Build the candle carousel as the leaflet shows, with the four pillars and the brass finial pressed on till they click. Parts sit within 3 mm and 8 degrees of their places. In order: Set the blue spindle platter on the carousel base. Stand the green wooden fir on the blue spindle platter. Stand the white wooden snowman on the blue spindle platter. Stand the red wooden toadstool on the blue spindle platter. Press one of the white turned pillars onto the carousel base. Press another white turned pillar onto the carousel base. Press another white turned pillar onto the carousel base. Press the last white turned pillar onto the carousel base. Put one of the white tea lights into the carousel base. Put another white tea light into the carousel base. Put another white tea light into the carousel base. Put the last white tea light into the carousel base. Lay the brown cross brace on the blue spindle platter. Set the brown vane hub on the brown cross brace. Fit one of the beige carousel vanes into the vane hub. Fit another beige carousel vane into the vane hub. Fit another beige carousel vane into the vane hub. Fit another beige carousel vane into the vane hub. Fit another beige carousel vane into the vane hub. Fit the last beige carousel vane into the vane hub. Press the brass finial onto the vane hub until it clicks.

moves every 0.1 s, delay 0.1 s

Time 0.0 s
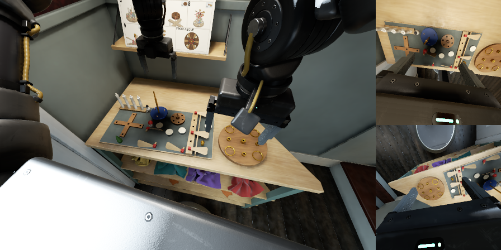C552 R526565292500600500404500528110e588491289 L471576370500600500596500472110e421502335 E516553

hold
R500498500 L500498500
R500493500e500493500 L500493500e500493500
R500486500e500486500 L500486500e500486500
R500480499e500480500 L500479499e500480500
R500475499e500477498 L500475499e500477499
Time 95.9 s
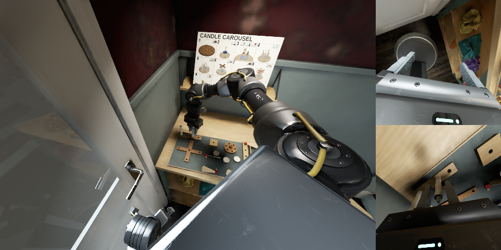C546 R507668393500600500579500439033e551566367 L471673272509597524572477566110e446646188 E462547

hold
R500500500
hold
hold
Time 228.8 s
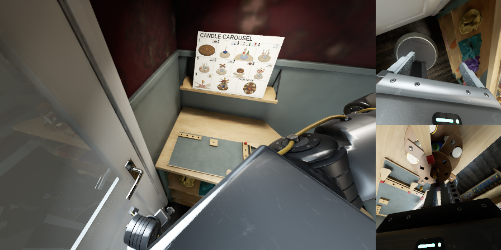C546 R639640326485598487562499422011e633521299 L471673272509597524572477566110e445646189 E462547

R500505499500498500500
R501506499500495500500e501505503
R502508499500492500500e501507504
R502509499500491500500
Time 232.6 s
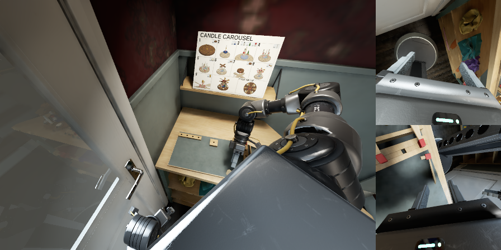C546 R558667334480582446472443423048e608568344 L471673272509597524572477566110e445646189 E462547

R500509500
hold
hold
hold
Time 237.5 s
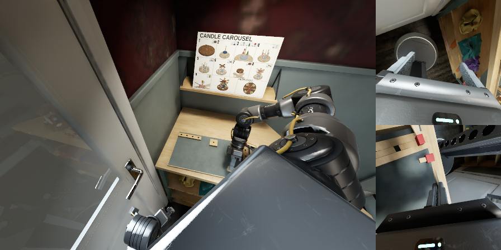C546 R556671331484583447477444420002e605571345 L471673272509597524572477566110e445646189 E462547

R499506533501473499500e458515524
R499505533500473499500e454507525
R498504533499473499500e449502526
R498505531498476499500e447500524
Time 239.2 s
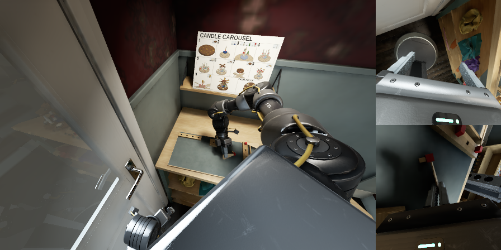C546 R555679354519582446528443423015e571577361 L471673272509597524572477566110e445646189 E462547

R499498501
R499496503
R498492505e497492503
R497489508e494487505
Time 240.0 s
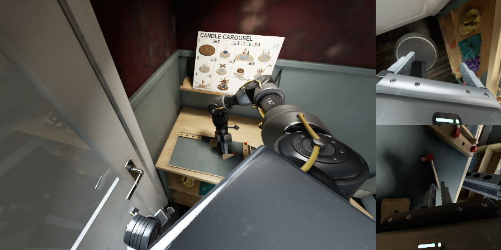C546 R554672357519583448526444421014e571570363 L472673272509597524572477566110e446646188 E462547

R504488498519522496540
R504494499521525497540
R504498500520525498540
R504499500520526500540
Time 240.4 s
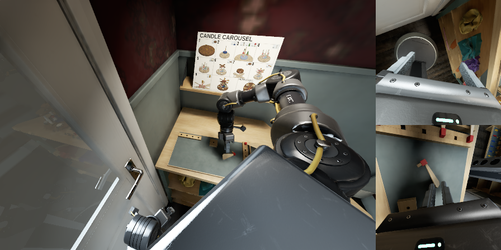C546 R556667357510594468496468405031e592563356 L471673272509597524572477566110e445646189 E462547

R503499500520527502540
R504499500519527503540
R504499500518527505536
R504499499517526507500
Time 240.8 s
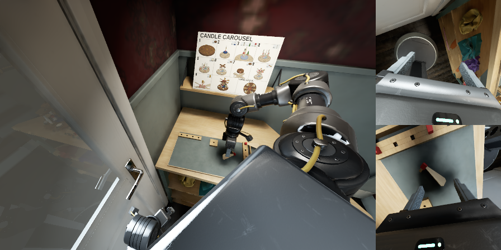C546 R557666357501600493460494408089e606560347 L471673272509597524572477566110e445646189 E462547

R504498500516526509500
R504498500516527510500
R504498499515526512500
R504498498515526514500
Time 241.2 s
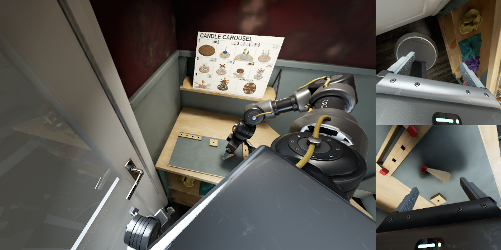C546 R559666357491599515433505426103e614558340 L471673272509597524572477566110e445646189 E462547

R503497498514525515500
R503497499513524516500
R503501500512521516500
R503507501510517515500
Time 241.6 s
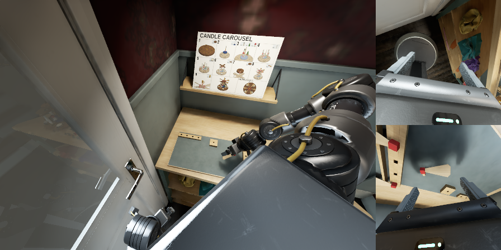C546 R560665356482591539410501456103e620556333 L471673272509597524572477566110e445646189 E462547

R503512501508512511500
R502511501504506506500
R500508500
R500504500
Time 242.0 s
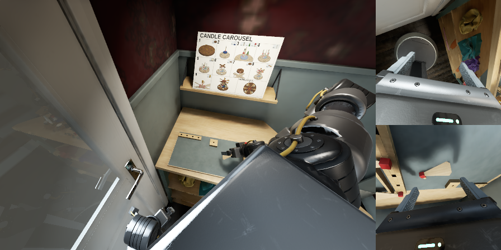C546 R561669356477583551404490474103e618562335 L471673272509597524572477566110e445646188 E462547

hold
hold
hold
R499509499
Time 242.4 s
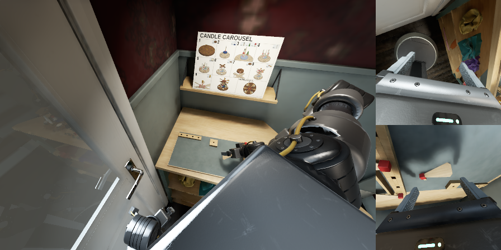C546 R561669356477583551404490473103e617562336 L471673272509597524572477566110e445646189 E462547

R498517499500499500500
R498522499
R499521499e491518505
R500516499
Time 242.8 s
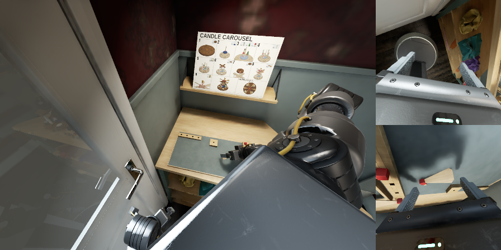C546 R561676356476583551405490472103e613568339 L471673272509597524572477566110e445646189 E462547

R500510499
hold
R499501500
hold
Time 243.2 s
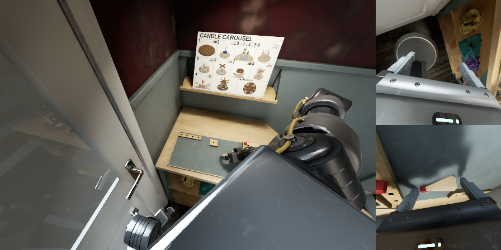C546 R561679356476583551404490472103e612571339 L471673272509597524572477566110e445646189 E462547

R500500500500499500497
hold
hold
R500500500500500500497
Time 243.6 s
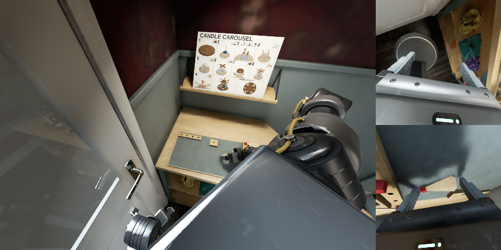C546 R561680356476583551405490472100e612570339 L471673272509597524572477566110e445646189 E462547

hold
R500500500500500500497
hold
R500500500500500500497
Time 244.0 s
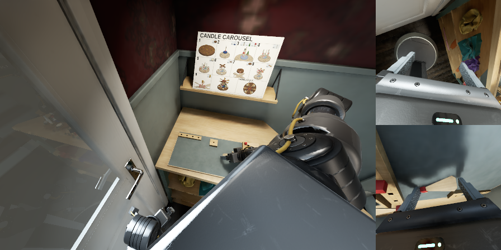C546 R561680356476583551405490472094e613570339 L471673272509597524572477566110e445646189 E462547

hold
R499500500500500500497
hold
R499499500500500500497
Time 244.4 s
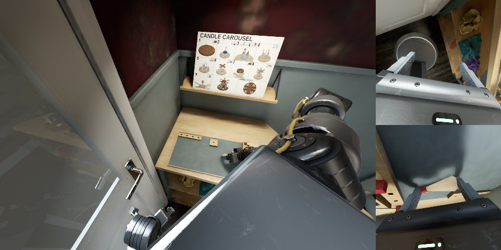C546 R561680356476583551405490472089e612570339 L471673272509597524572477566110e445646189 E462547

hold
R500500500
R500497500
R500492500
R500485500
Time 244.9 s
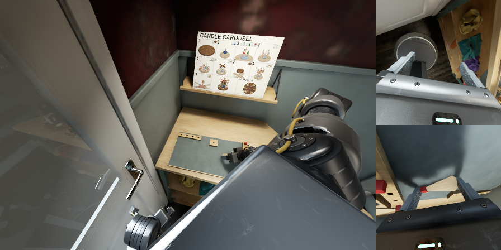C546 R561679356476583551405490472088e613569339 L471673272509597524572477566110e445646189 E462547

R500482500
R500482500
R500487500
R500493500
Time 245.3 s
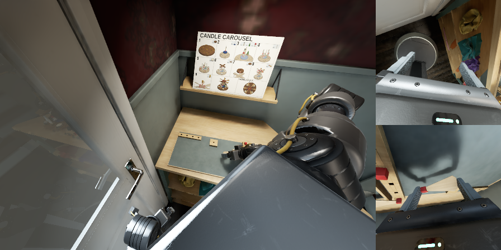C546 R561673356476583551405490472088e616565337 L471673272509597524572477566110e445646189 E462547

hold
hold
hold
R508495497495501501500
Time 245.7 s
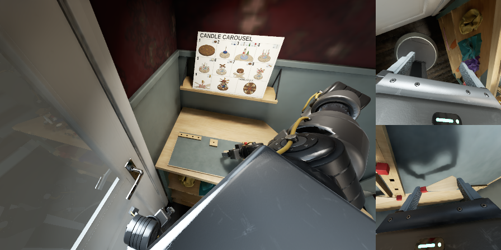C546 R561671356476583551405490472088e617564336 L471673272509597524572477566110e445646189 E462547

R518490494489502501500
R531484490482504501500
R541480486476505501500
R549475483472506501500
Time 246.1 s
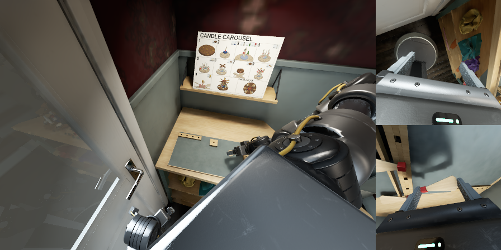C546 R571666353476591533404483479088e625550327 L471673272509597524572477566110e445646189 E462547

R552473482470507500500
R550473482470507499500
R550472482470507498500
R549472483470507497500
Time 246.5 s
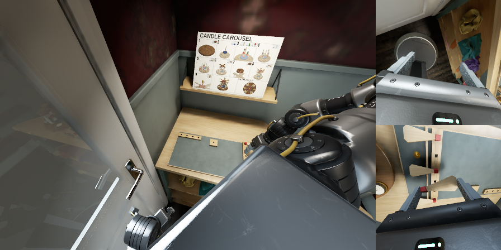C546 R589656347478598501403478494088e630539318 L471673272509597524572477566110e445646189 E462547

R550471483470507496500
R549471484470507495500
R547472485472506495500
R539475487476505496500
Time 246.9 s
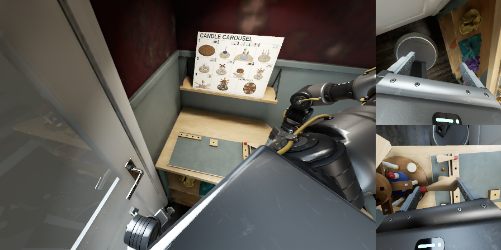C546 R612643339482590460402486513089e627536322 L471673272509597524572477566110e445646189 E462547

R531479489480504496500e487511523
R526482490483503496500e484513526
R522486491486502496500e485512523
R515492493489501497500e486510520
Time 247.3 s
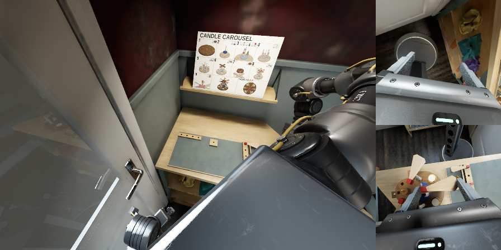C546 R622636336483580442402494520089e623539328 L471673272509597524572477566110e445646189 E462547

R509499495493501498500e488508516
R508501496494501499500e489506514
R508501497495500499500e489508514
R508502497495500498500e489508513
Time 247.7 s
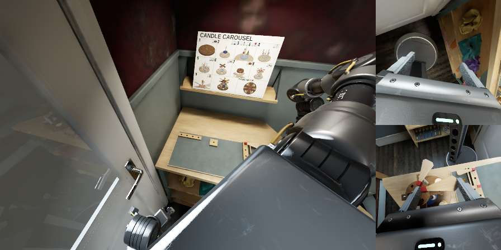C546 R627635334484574434402499522089e617543337 L471673272509597524572477566110e445646189 E462547

R506505498e491509510
R503507499498500499500e493508508
R501505500e497504504
R500504499500500500500e498502502
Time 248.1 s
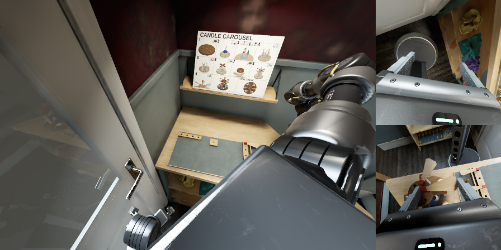C546 R629637334486571432402501522089e614546340 L472673272509597524572477566110e445646189 E462547

Re500500500
hold
R500500500
hold
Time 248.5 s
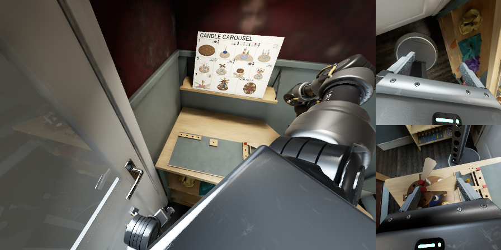C546 R629637334485572432402501522089e614546340 L471673272509597524572477566110e445646189 E462547

hold
R499500501499500501500
R498500501498500502500
R498502500e490499509
R498503501
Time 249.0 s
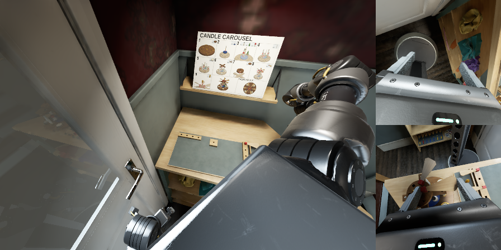C546 R628638334484570430402500522089e611547343 L471673272509597524572477566110e445646189 E462547

R499504500
R500505500
R501507500
R501507500e494500504
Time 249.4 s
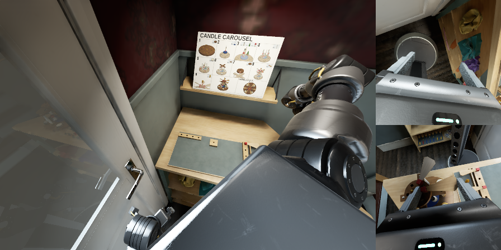C546 R628640334484570430402500522089e610548344 L471673272509597524572477566110e445646189 E462547

R500507500
R499505500
R499503501
hold
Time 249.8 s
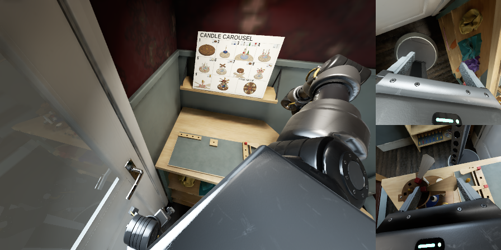C546 R628642334484570430402500522089e609547345 L472673272509597524572477566110e446646189 E462547

hold
hold
R501501500500500501504
hold
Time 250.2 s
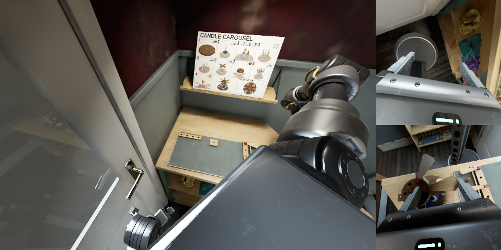C546 R628642334484570430402500522089e609547345 L472673272509597524572477566110e445646189 E462547

R500501499
hold
R500494500
R500483500e501485498
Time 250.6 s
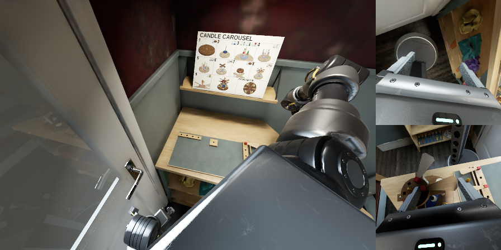C546 R628642334484570430402499522093e609548345 L471673272509597524572477566110e445646189 E462547

R497479504503497502500e500475498
R491482509507492505500e502468494
R486487513510488508460e504470491
R481498519514484511460e506477490
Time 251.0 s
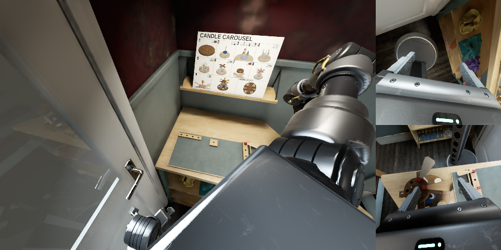C546 R625634337486574435401492512093e610536343 L471673272509597524572477566110e445646189 E462547

R478512525517480513460e506485491
R476522528518476514460
R475523530519474513460
R475522530519473511468
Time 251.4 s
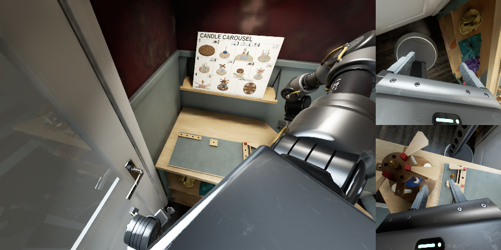C546 R616642348489586450406474476037e612532340 L471673272509597524572477566110e445646189 E462547

R476521529519474510500
R475521529518473508500
R475522529518472507500
R475522529518471505500
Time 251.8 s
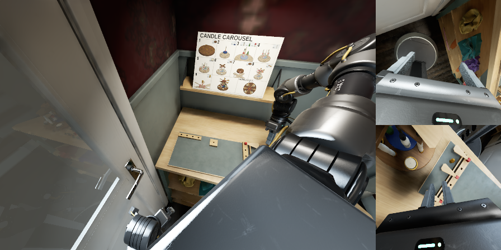C546 R606650360493595470427475436019e613534340 L471673272509597524572477566110e445646189 E462547

R475521529517471503500
R475521529517470502500
R475521529516471500500e502523502
R480522523513476499500
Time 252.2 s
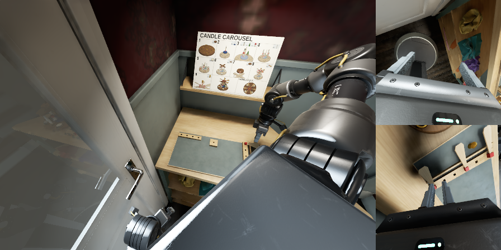C546 R595659372498600492461492408019e613542340 L471673272509597524572477566110e445646189 E462547

R486522517509484499500e516553485
R493520510505491499500e520566475
R496515504e512555480
R501509499e504528490
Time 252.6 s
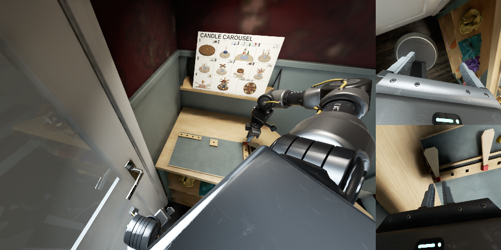C546 R592666377500600500476500403019e618559335 L471673272509597524572477566110e445646189 E462547

R499504500501500500500e501508497
Re501503498
R499499500500500500500
hold
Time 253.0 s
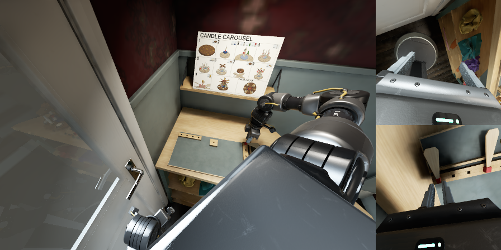C546 R592668376500600500476500403019e620566333 L472673272509597524572477566110e446646189 E462547

R501500500
R501501499
R500507499
R500515499
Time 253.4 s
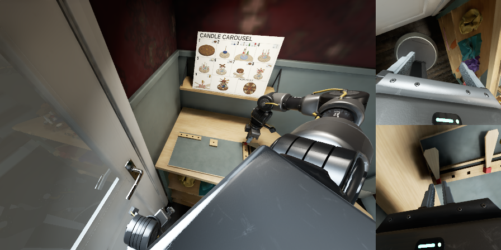C546 R592669376500600500476500403019e619567332 L471673272509597524572477566110e445646189 E462547

R500521499
R500521500500499500500
R500516499
R500510499
